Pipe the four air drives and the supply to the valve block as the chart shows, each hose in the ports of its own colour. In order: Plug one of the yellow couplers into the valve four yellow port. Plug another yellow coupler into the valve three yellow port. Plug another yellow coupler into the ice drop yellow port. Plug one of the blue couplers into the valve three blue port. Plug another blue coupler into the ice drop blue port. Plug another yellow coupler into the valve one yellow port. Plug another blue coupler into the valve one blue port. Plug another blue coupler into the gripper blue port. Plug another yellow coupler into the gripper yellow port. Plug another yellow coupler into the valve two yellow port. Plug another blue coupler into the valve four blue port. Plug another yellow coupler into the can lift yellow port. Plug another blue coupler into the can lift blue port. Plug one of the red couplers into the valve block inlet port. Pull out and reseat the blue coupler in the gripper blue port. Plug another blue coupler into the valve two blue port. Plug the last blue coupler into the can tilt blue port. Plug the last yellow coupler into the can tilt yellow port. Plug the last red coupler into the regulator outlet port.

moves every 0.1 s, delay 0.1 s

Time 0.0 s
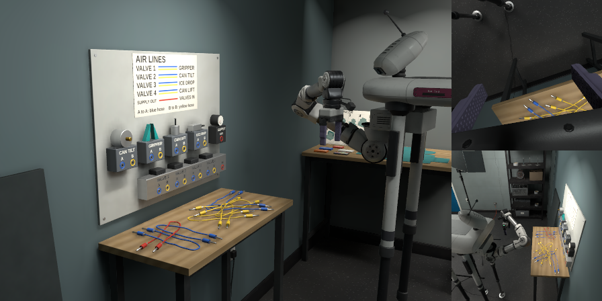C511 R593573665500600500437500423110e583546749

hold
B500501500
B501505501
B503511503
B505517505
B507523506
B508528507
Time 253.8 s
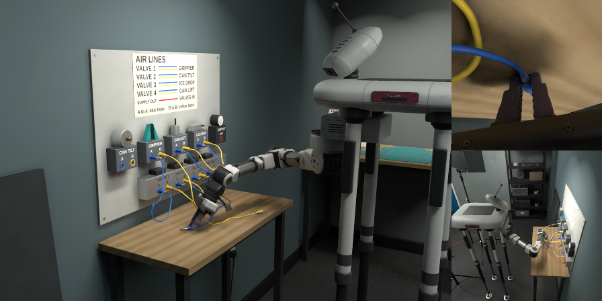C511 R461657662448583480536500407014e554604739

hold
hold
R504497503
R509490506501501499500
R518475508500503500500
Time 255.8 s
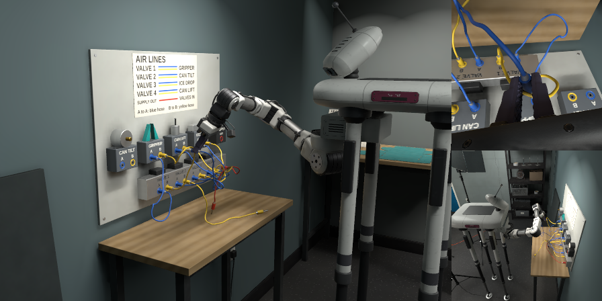C511 R465579658448584518466500406014e542552725

R458494453501510502500e456486443
R458500452501508502500e460492443
R456507453501507502500e463499443
R455513457501506503500e467505445
R457522468501504503500e473512456
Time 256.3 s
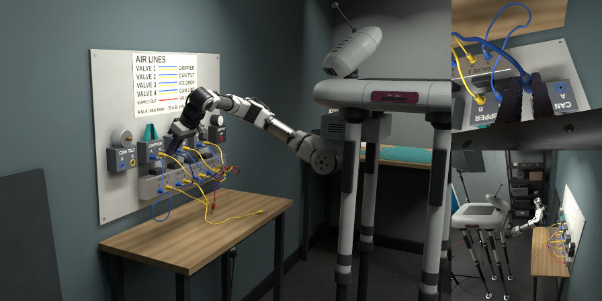C511 R444578634451582528451500413014e520547697

R459528480500502502500e479517469
R460529496500501501500e485519481
R461524507500500501500e489518489
R469516512e493514496
R478509510500499501500e496508499
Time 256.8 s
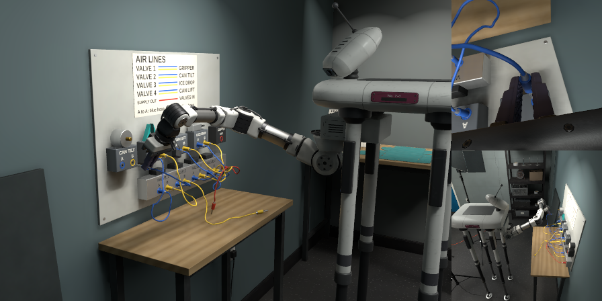C511 R424589629450581531448500415014e510554681

R489505506
hold
hold
R500500501
hold
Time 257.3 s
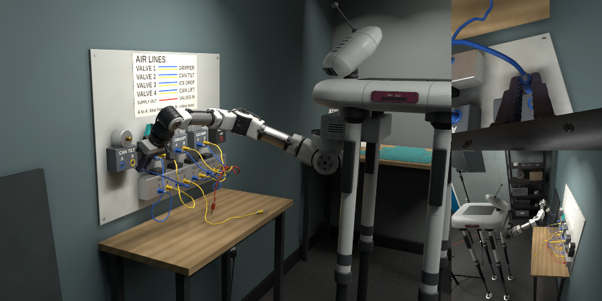C511 R420591631449581530448500414014e509556681

R496499503498500498500
R490497507496500493500
R485497510495500492500
R486499510497500495500
R489500507
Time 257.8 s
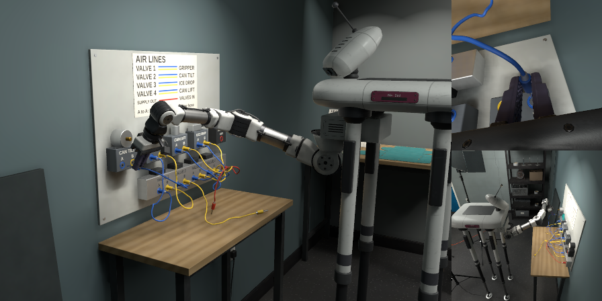C511 R416590634456586526448499414014e508557679

R491499505
R492500505
R491500505
R490500506
R489500506
